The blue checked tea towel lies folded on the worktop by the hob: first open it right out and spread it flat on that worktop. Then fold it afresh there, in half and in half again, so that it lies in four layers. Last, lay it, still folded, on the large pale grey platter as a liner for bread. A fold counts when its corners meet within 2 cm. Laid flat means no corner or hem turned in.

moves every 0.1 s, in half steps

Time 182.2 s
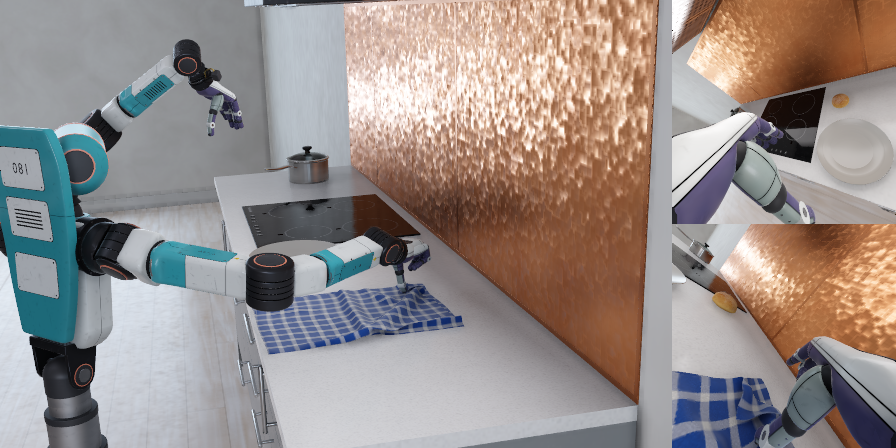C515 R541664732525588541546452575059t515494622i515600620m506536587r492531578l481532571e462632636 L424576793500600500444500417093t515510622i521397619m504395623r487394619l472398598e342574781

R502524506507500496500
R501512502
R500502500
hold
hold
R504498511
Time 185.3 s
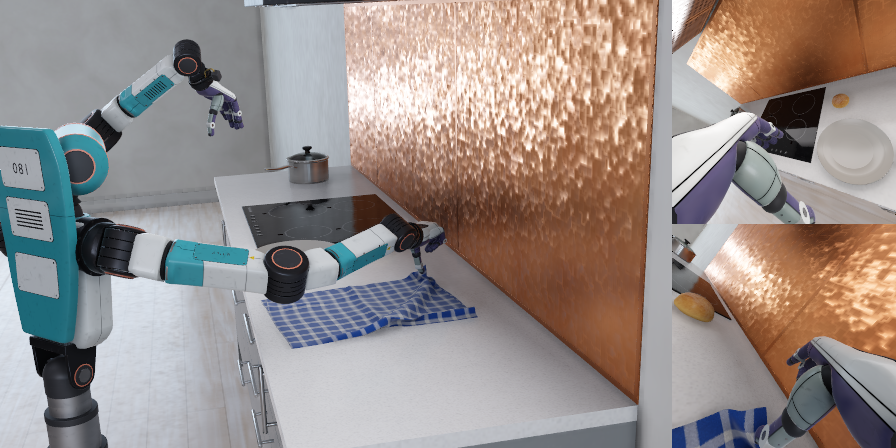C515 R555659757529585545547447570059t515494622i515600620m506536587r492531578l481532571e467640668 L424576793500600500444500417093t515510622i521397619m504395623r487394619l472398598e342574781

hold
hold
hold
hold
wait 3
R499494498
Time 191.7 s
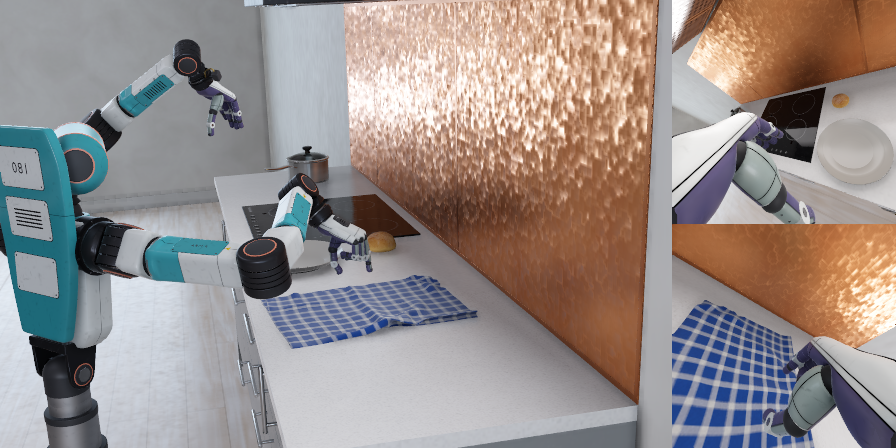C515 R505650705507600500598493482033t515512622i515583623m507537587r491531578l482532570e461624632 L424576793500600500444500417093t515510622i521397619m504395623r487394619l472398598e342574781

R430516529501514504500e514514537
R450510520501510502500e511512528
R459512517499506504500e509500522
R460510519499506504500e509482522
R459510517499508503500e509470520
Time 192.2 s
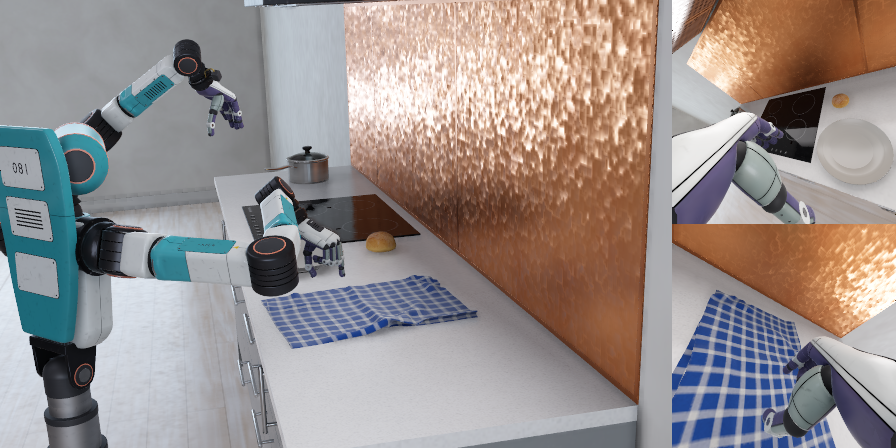C515 R489654712505600500596495472033t515512622i515583623m507537587r491531578l482532570e464624640 L424576793500600500444500417093t515510622i521397619m504395623r487394619l472398598e342574781

R457510516501508502500e506462519 Le498498501
R455510517501508504500e505462523 Le499500498
R456510519501508502500e507464527 Le501500497
R452512520501508502500e507464534 Le499498498
R433518526501512504500e507460553
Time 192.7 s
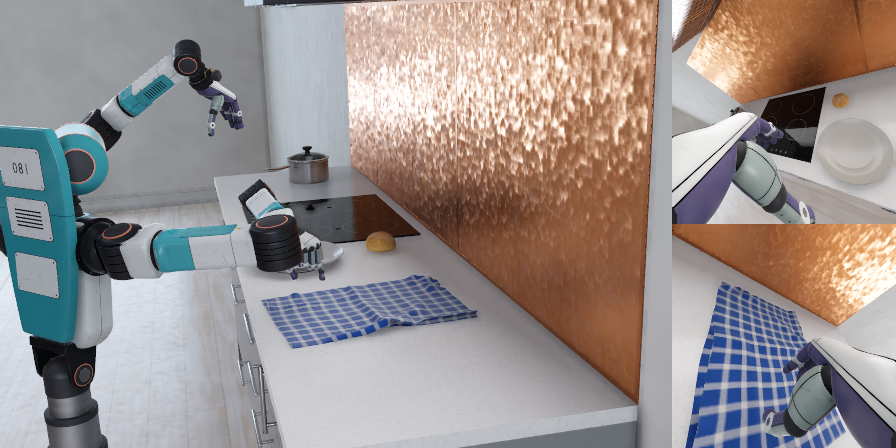C515 R476657718503600500593497463033t515512622i515583623m507537587r491531578l482532570e466614647 L424576793500600500444500417093t515510622i521397619m504395623r487394619l472398598e341573781

R416522533499516504500e508452575
R409522538499518504500e504448589
R416520533501516504500e497448583
R451512518501510504500e495466550
R485502505
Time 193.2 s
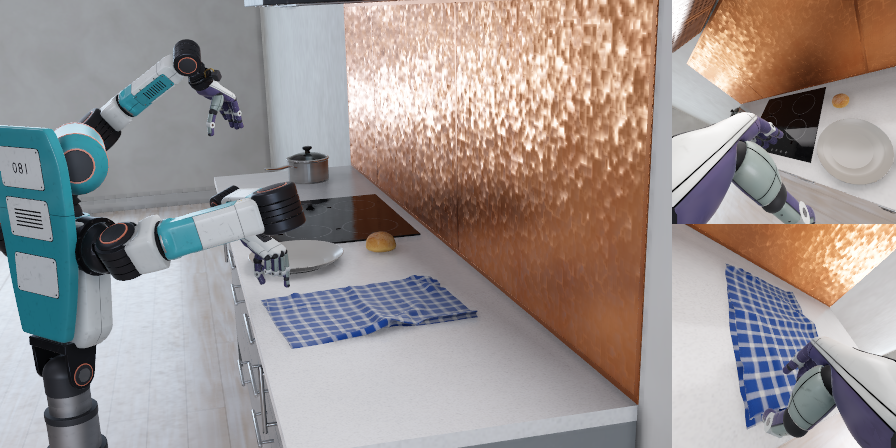C515 R456663726501600500587499451033t515512622i515583623m507537587r491531578l482532570e467602666 L424576793500600500444500417093t515510622i521397619m504395623r487394619l472398598e341573781

hold
R500500500
R498506501
R499526503499500496500
R499546504496500493500
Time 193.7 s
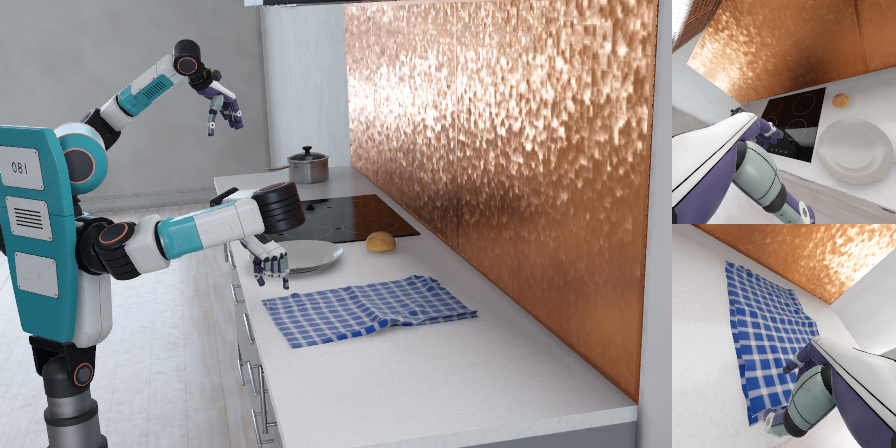C515 R456664726501600500587500450033t515512622i515583623m507537587r491531578l482532570e467603667 L424576793500600500444500417093t515510622i521397619m504395623r487394619l472398598e341573781

R497550505
R499540503
R499520498
hold
hold
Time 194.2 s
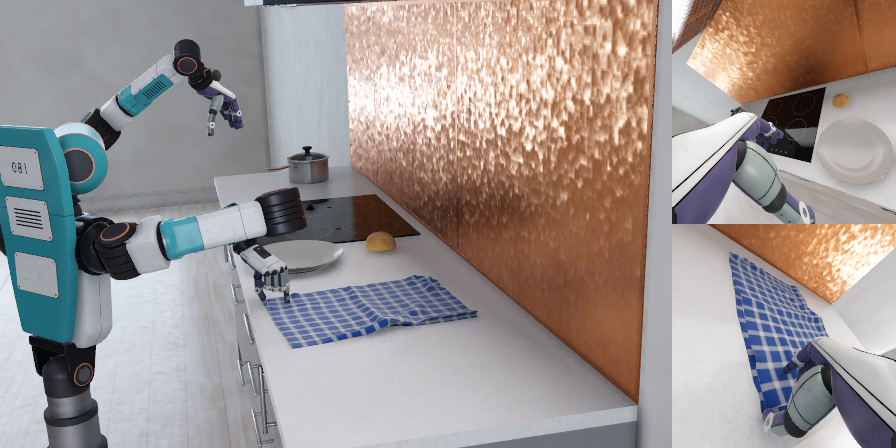C515 R456673727503600499587497450033t515512622i515583623m507537587r491531578l482532570e467606671 L424576793500600500444500417093t515510622i521397619m504395623r487394619l472398598e341573781

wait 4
R499504498
hold
hold
hold
Rt499500500i500499500
Rt499503500i500497500
Rt500503500i501495500
Rt500512499i501487500m500498497r500499497l501500498
R499502498499500496500t500502500i500498500m499500500r501500500l500501501
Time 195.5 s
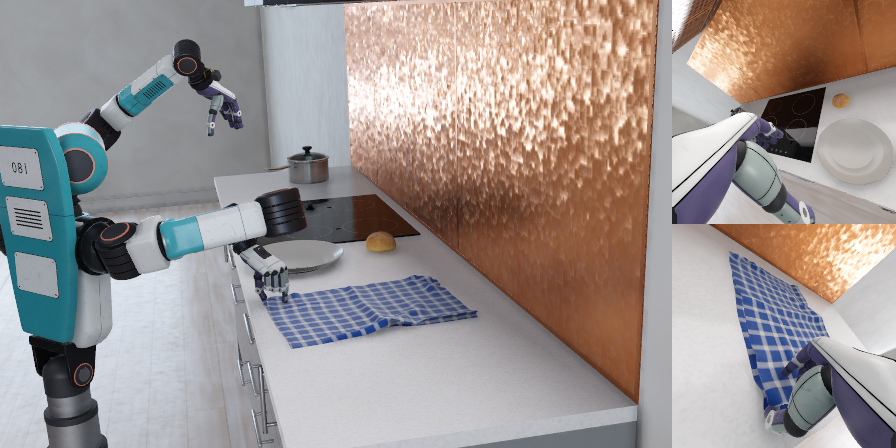C515 R455674727503600499587497450022t515518621i516574623m507536585r491531577l482532569e467606670 L424576793500600500444500417093t515510622i521397619m504395623r487394619l472398598e341573781

Rt500502501i500498500m500500501
R500504500t500500501i499501500r500500501
R500504500497500499500t500503501i499496500
Rt500502500l501500500
R499506498497500497500t500504500i500495500
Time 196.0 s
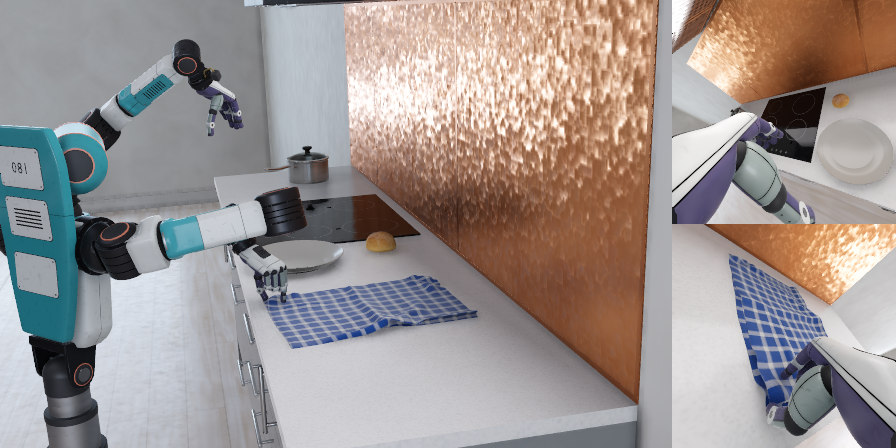C515 R455673727505600498587495450019t514519622i515572623m507536587r491531578l482532571e467606671 L424576793500600500444500417093t515510622i521397619m504395623r487394619l472398598e341573781

Rt500504500
R499504498497500497500t501507500i501495499
R501504497497500497500t501502500i501494499
R501504497497500497500t501513497i502483497m500499497r500500497l501500498
Rt503522492i504474492m500498496r500499496l501499496
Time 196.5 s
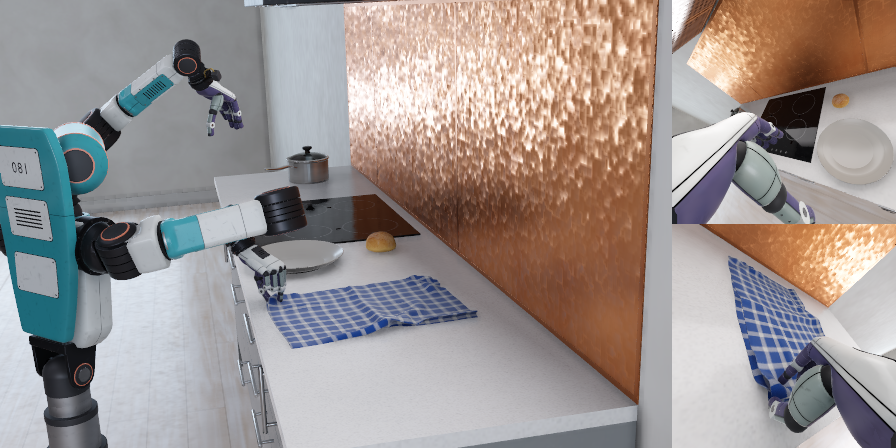C515 R456674727507600497587493451007t515526621i516561622m507536586r491531578l482532570e467606673 L424576793500600500444500417093t515510622i521397619m504395623r487394619l472398598e341573781

R499504498t503526490i505473490m500498496r500499496l502499496
Rt502520493i504480491m500498496r500499496l502499496
Rt501512497i502489495m500498496r500499496l502500496
Rt500509499i501491497m500499496r500499496l501499496
Rt501513497i502486495m500499496r500499496l501499496
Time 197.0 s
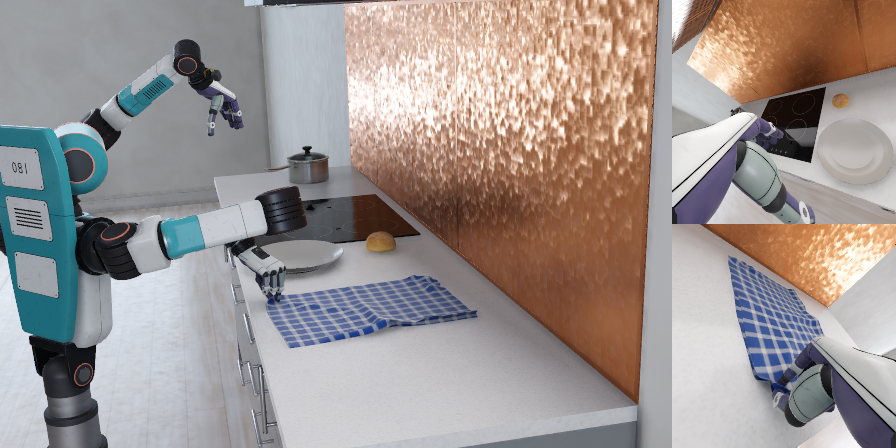C515 R456674727507600497587492451000t515537619i517553620m507533579r492529571l483531562e467606673 L424576793500600500444500417093t515510622i521397619m504395623r487394619l472398598e341573781

Rt503522491i505476488m500499496r500499496
Rt504527487i506471484m500499496r500499496l500500498
Rm500499496r500499496l500500498
Rm500500496r500500496
Rl500501498
Rm500501498r500500497
Rm500501498r500500497
hold
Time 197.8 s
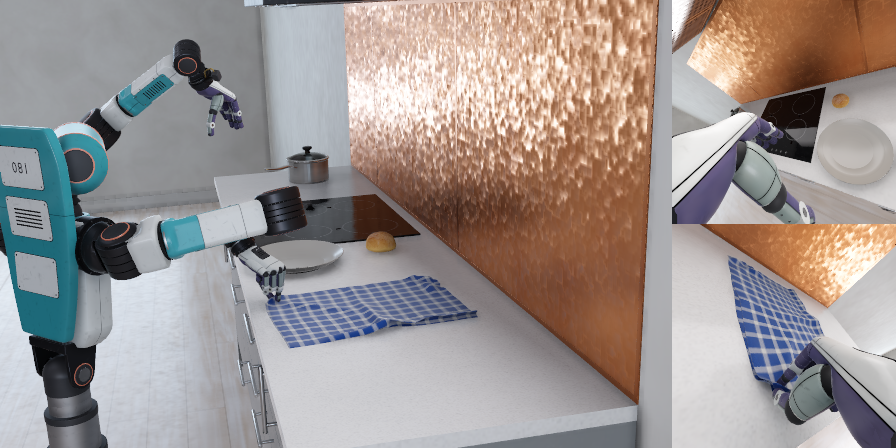C515 R455674727507600497587492451000t515539620i517554621m507533571r492528565l483531557e467606673 L424576793500600500444500417093t515510622i521397619m504395623r487394619l472398598e341573781

R499498498r500501498
R499490498
R500482500
R500478500
R503476501e495478497
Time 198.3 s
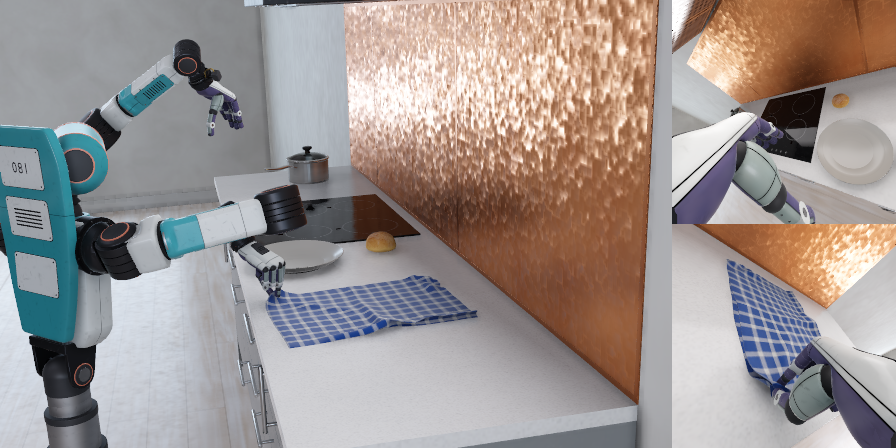C515 R456671727507600497587492451000t515539620i517554621m507533570r492529564l483531556e467605672 L424576793500600500444500417093t515510622i521397619m504395623r487394619l472398598e341573781

R507474502e494474496
R507476502e494478496
R504486499
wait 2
Ri506470484
hold
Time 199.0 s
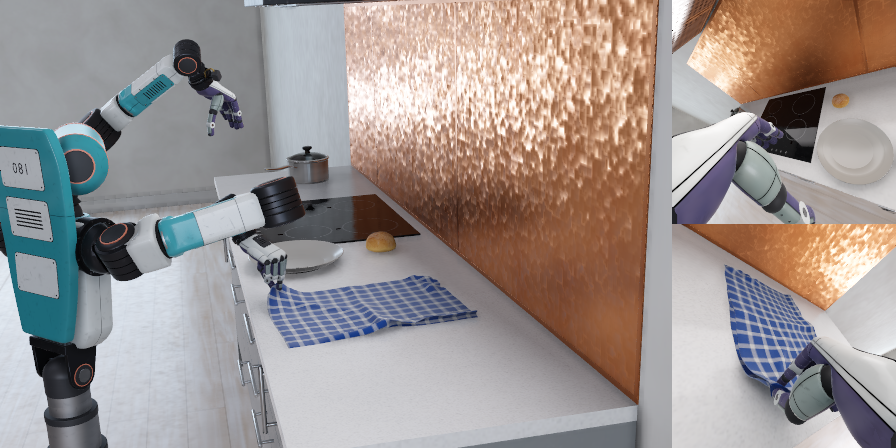C515 R457667727507600497587492451000t515539620i517554620m507533570r492529564l483531556e466600671 L424576793500600500444500417093t515510622i521397619m504395623r487394619l472398598e341573781

hold
Rt504526487
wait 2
Ri506469483
hold
R503494501500498500500
R519464506501490502500
R537432509501484502500
R545420509501480504500
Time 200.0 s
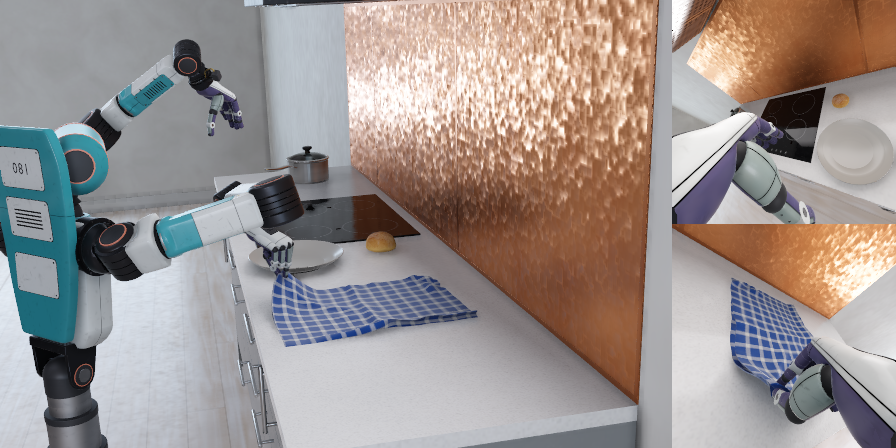C515 R461659728506600497590493457000t515539620i517554621m507533570r492529564l483531556e466599667 L424576793500600500444500417093t515510622i521397619m504395623r487394619l472398598e341573781

R545420510501478504500e493482458
R548424512501478502500e492480463
R553428514500476500500
R560440516501472496500
R567452518500468494500
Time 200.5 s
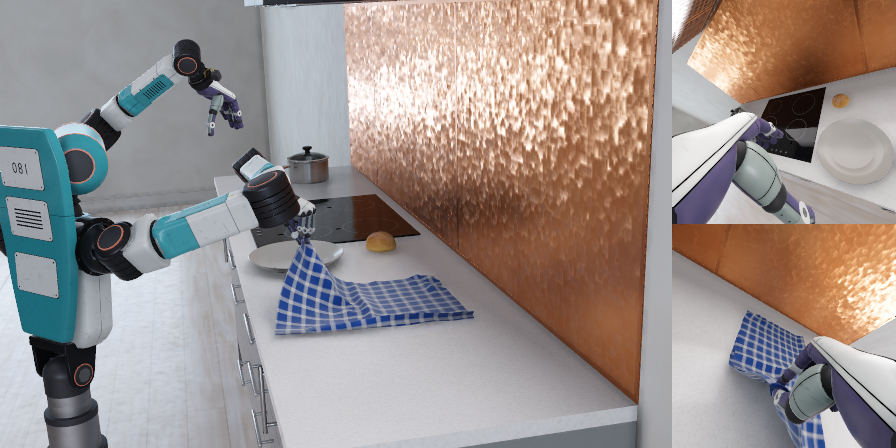C515 R477638733506600499598494481000t515539620i517554621m507533570r492529564l483531556e464595657 L424576793500600500444500417093t515510622i521397619m504395623r487394619l472398598e341573781

R569460518499468492500
R569464520499468492500
R569474520500466494500
R571482519502466493500
R571488519502466493500e500512481
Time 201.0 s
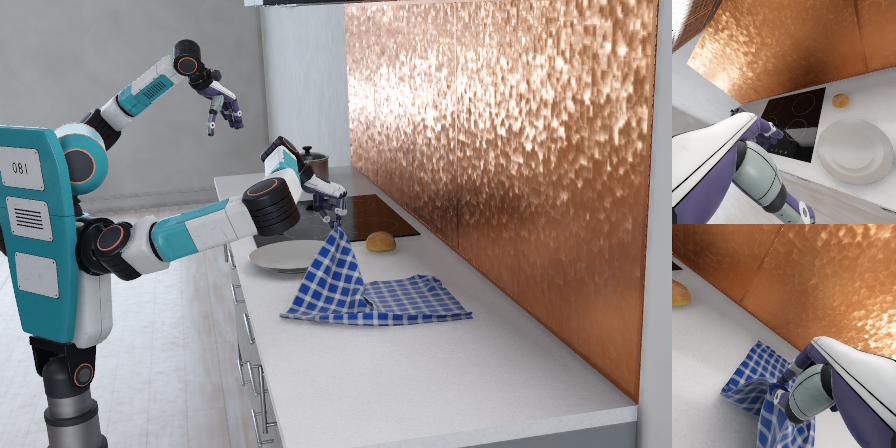C515 R497631738511599501599489513000t516539620i517554621m507533570r492529564l483531556e464598652 L424576793500600500444500417093t515510622i521397619m504395623r487394619l472398598e341573781

R571492519502466493500e499508485
R569498520504466492500
R571506519504466492500
R571512519504466492500
R571518519504466492500
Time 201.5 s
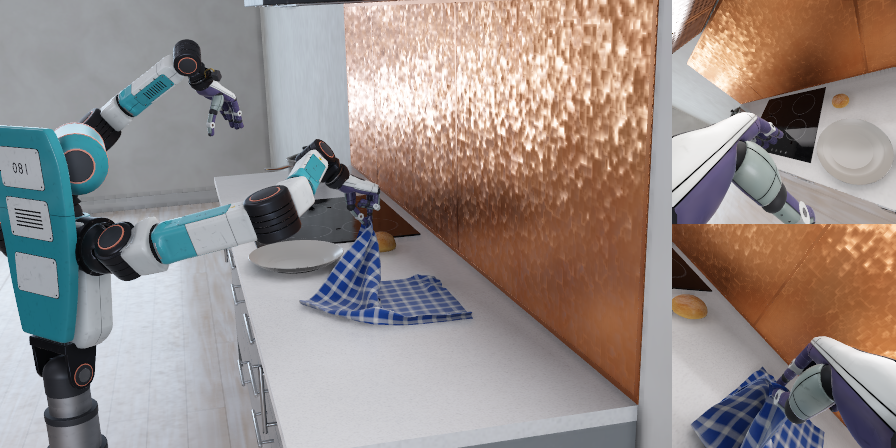C515 R517631743516598507589483543000t516539620i517554621m507533570r492529564l483531556e465602650 L424576793500600500444500417093t515510622i521397619m504395623r487394619l472398598e341573781

R569524520504466494500
R569530520504466494500
R571540519504466494500
R569548518507468496500
R557550515507472496500
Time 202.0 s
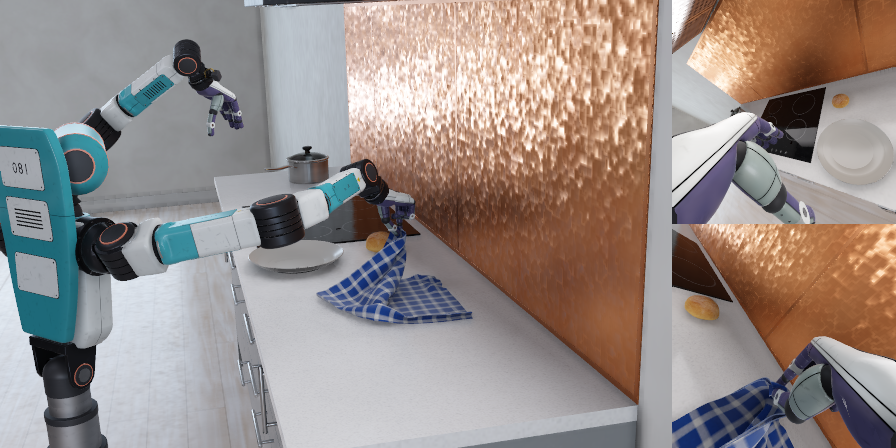C515 R535640748517597515572478566000t516539620i517554620m507533570r492529564l483531556e467606655 L424576793500600500444500417093t515510622i521397619m504395623r487394619l472398598e341573781

R548548512505478496500
R537544511503482497500e506514532
R528542510503486497500
R526542508503488497500
R525540507502488499500
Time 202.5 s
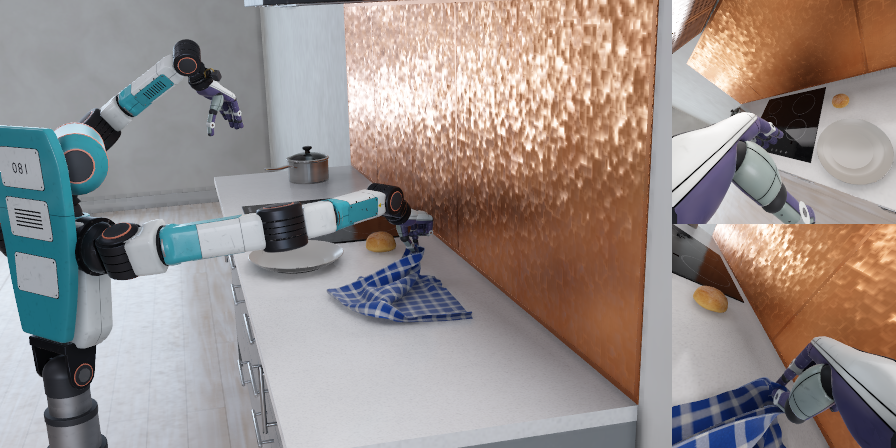C515 R546654751516597521559474577000t516539620i517554620m507533570r492529564l483531556e468612663 L424576793500600500444500417093t515510622i521397619m504395623r487394619l472398598e341573781

R516524503502492499500
hold
hold
hold
R500500500
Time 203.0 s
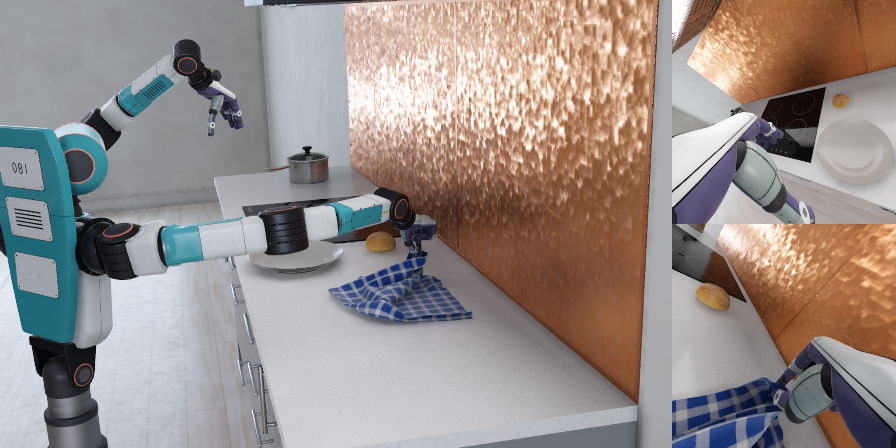C515 R547655751516596522557473578000t516539620i517554620m507533570r492529564l483531556e469614665 L424576793500600500444500417093t515510622i521397619m504395623r487394619l472398598e341573781

R500502500
R505516503502500499500
R510532505503498497500
R512542505503496497500
R514540504504496499500
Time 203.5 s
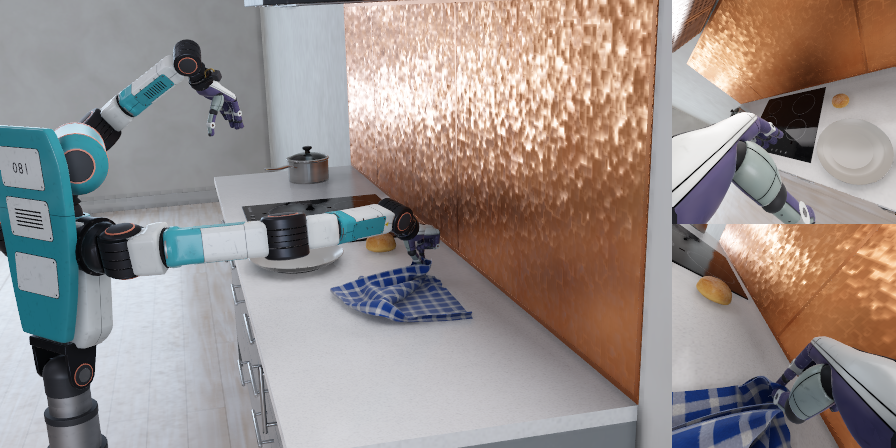C515 R550663752517596524555471578000t516539620i517554620m507533570r492529564l483531556e469618667 L424576793500600500444500417093t515510622i521397619m504395623r487394619l472398598e341573781

R514540506504496499500
R513538506503496497500
R507524502
hold
hold
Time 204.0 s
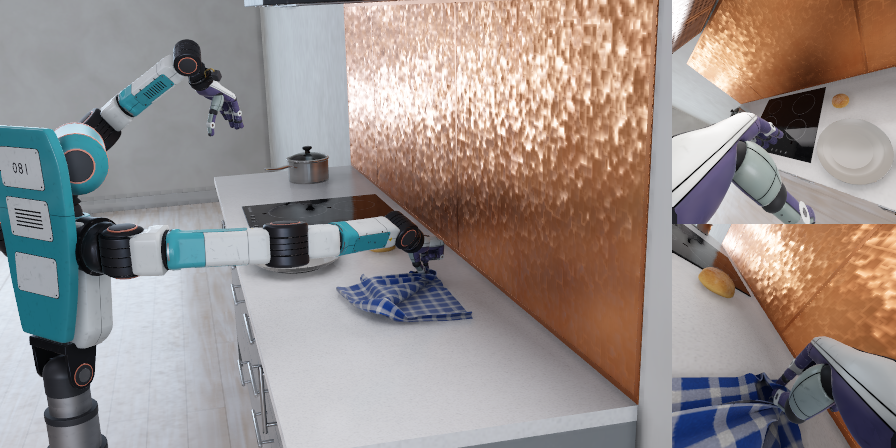C515 R552669753517595526553469579000t516539620i517554620m507533570r492529564l483531556e469624671 L424576793500600500444500417093t515510622i521397619m504395623r487394619l472398598e341573781

hold
hold
R487474498498500501500
R473448496496500501500
R468436493497500503500e500456468
R466438492497500503500e497458465
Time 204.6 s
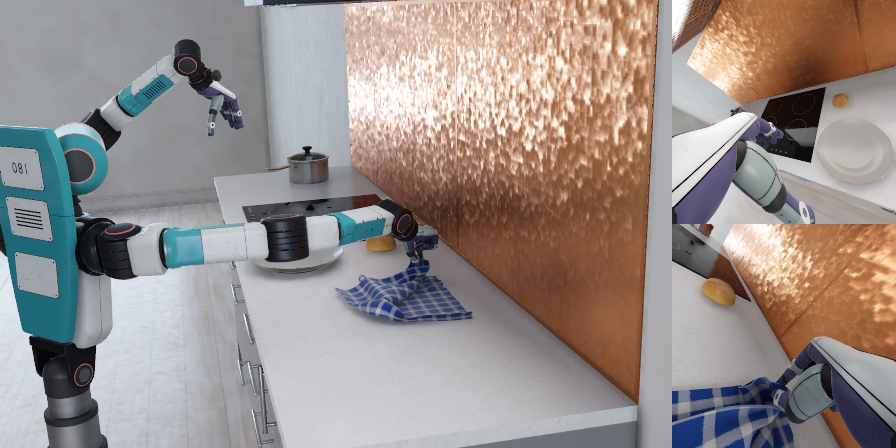C515 R548660753516596524553471579000t516539620i517554620m507533570r492529564l483531556e469617666 L424576793500600500444500417093t515510622i521397619m504395623r487394619l472398598e341573781

R459442490495502504500e493464458
R448444488495504504500e491466452
R441442487497506503500
R439446486497506503500
R446452490497504503500
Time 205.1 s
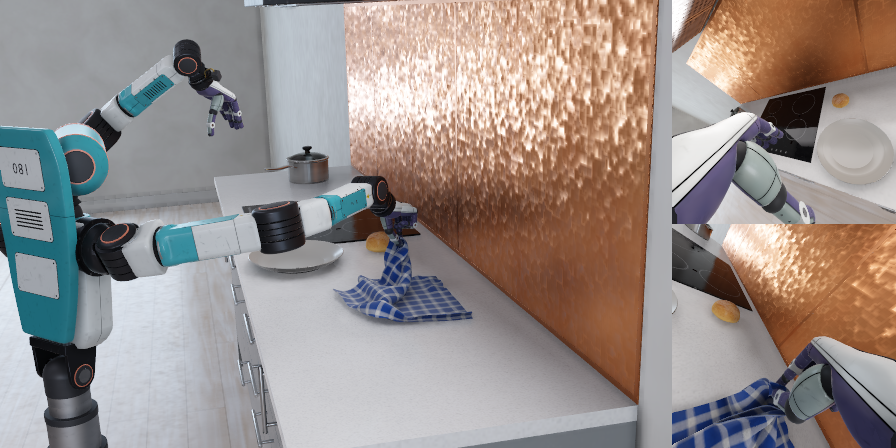C515 R534645750515597520557475578000t516539620i517553620m507533570r492529564l483531556e467609653 L424576793500600500444500417093t515510622i521397619m504395623r487394619l472398598e341574781

R460466492497504503500
R493494498500500500500
R522522503503494497500
R540540506504494499500
R543546509504494499500
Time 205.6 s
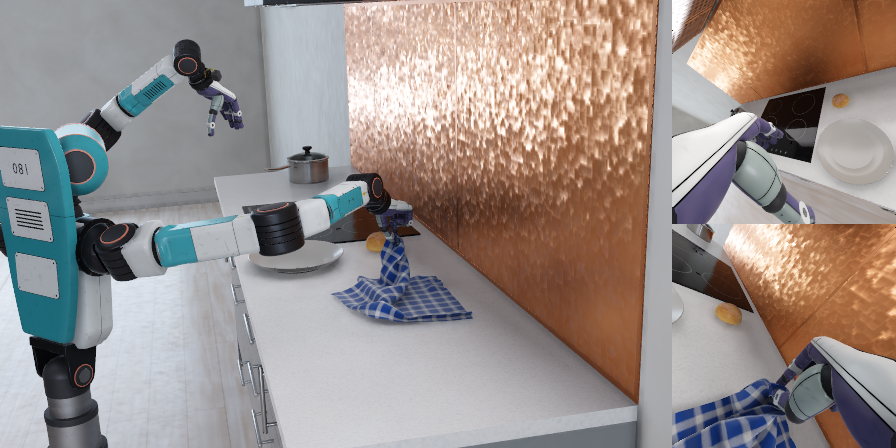C515 R532645749515597520557475578000t516539620i517553620m507533570r492529564l483531556e467610653 L424576793500600500444500417093t515510622i521397619m504395623r487394619l472398598e341574781

R543548509505494496500
R544550507505496496500
R544548507505498496500
R540548508505500496500
R536548507507500496500
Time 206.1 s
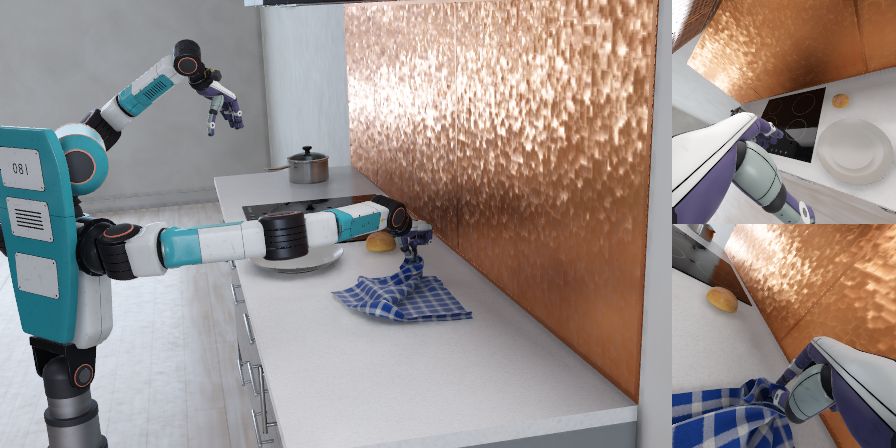C515 R546660752517595525553470579000t516539620i517553620m507533570r492529564l483531556e469617663 L424576793500600500444500417093t515510622i521397619m504395623r487394619l472398598e341574781

R533546506507500496500
R531538505
R523528505501500497500
R511516503
hold
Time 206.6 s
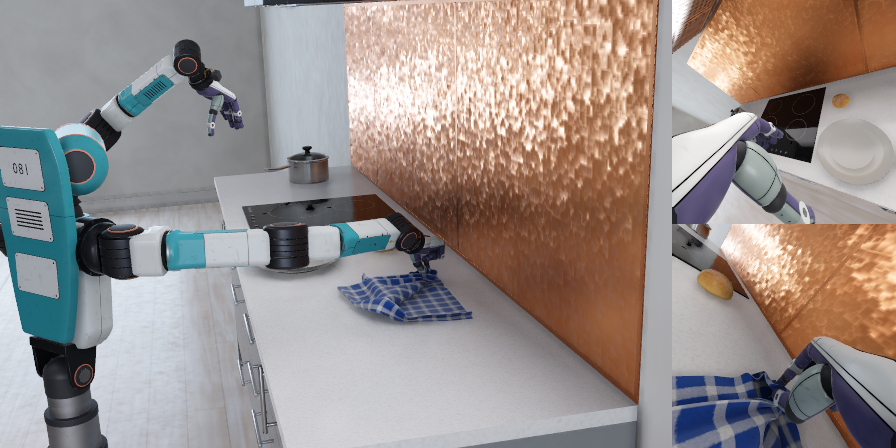C515 R553669753519594528552466578000t516539620i517553620m507533570r492529564l483531556e469624671 L424576793500600500444500417093t515510622i521397619m504395623r487394619l472398598e341574781

hold
hold
R501498504
R502498508
R502498508
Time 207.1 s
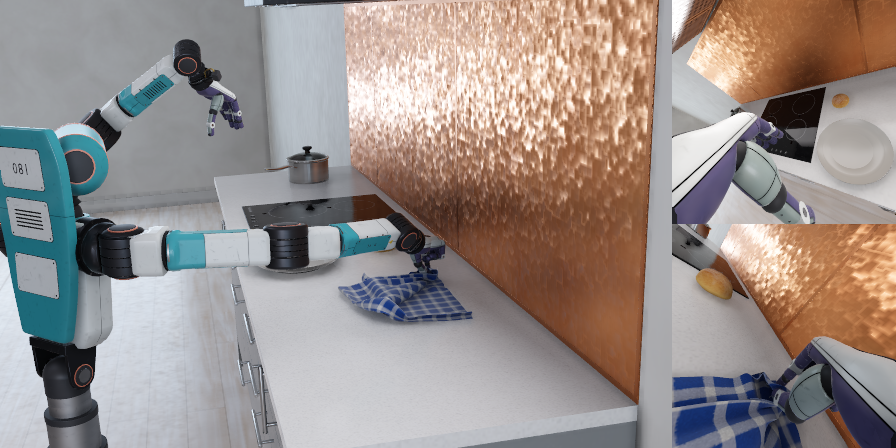C515 R553669754519594528552466578000t516539620i517553620m507533570r492529564l483531556e469625672 L424576793500600500444500417093t515510622i521397619m504395623r487394619l472398598e341574781

R504498505i506470484
R504496505t502520491i504478490m500500504r499500503l501500503
R504494505t500509498i501492497m500501511r499501506l501499507
R504494507t500497501i499506501m500503511r499502511l499501509
R504494505t500499502i500504501m500503509l499502511
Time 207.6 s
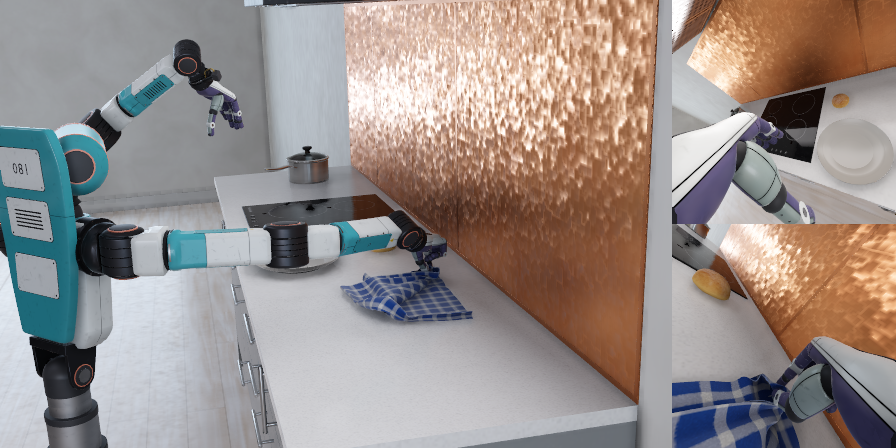C515 R554668756519594528552466578000t515538621i517555621m507534579r492530571l483531563e469625676 L424576793500600500444500417093t515510622i521397619m504395623r487394619l472398598e341574781

R502496506t500496501i499507501m500503505r500502507
R504496505t500492501i499508502m500501505r500501503
R504496507t500490500i499510501
R504494507t500495500i499503501
R505494509t500495499i499503500
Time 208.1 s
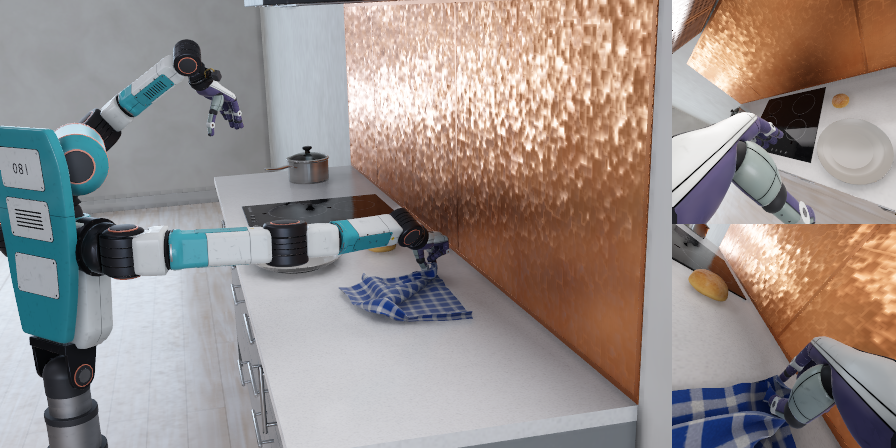C515 R556667758519594528552466578008t515529622i515567623m507536587r491532578l482532570e468625680 L424576793500600500444500417093t515510622i521397619m504395623r487394619l472398598e341574781

R507494508t500500499i500499500
R508494510t500497500i500503500
R508494512t500494500i500506500
R509492514t500491500i500510500
R504496511t500490500i500510500e479502570
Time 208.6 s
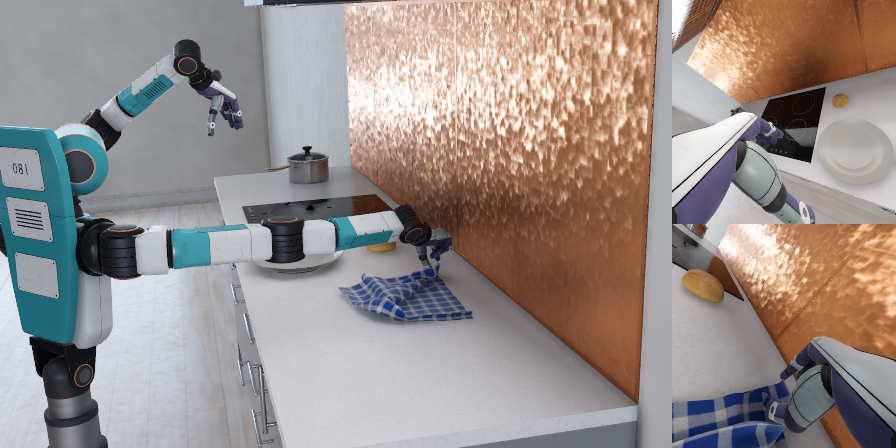C515 R558666760519594529552466578015t515524622i515571623m507536587r491532578l482532570e465626693 L424576793500600500444500417093t515510622i521397619m504395623r487394619l472398598e341574781

R498502507e486502540
R499502498
hold
hold
hold
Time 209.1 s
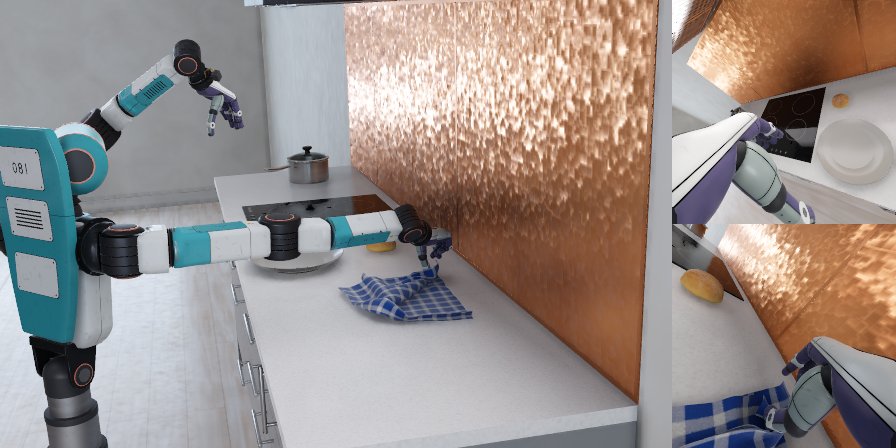C515 R558666761519594528552466578027t515516622i515579623m507536587r491532578l482532570e464626697 L424576793500600500444500417093t515510622i521397619m504395623r487394619l472398598e341573781

hold
hold
hold
hold
R502486499505500496500e516496459
R500476500509500495500e524492425
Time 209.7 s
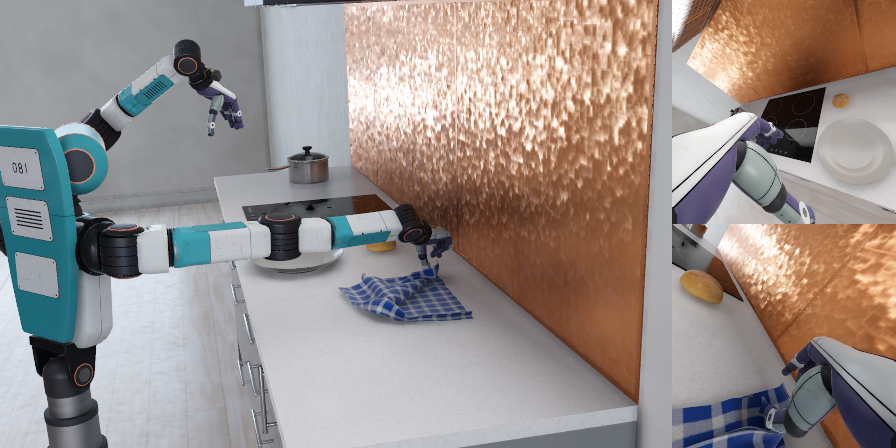C515 R558665762520593530552464578027t515516622i515579623m507536587r491532578l482532570e465626694 L424576794500600500444500417093t515510622i521397619m504395623r487394619l472398598e341573781

R496474495511500494500e520492424
R497470497511500494500
R494462496509502495500
R489458493
R480454483495508504500
